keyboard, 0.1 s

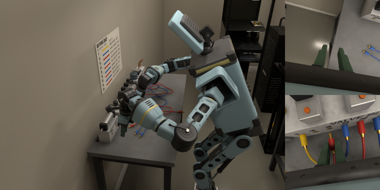R -96 869 1478, -42 90 9, 21 0 98, 13. L -123 728 948, -16 99 4, 21 0 98, 28. Base. Camera 916, -2 48 88, 100 4 0

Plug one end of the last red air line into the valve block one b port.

R> a2 w1 x13
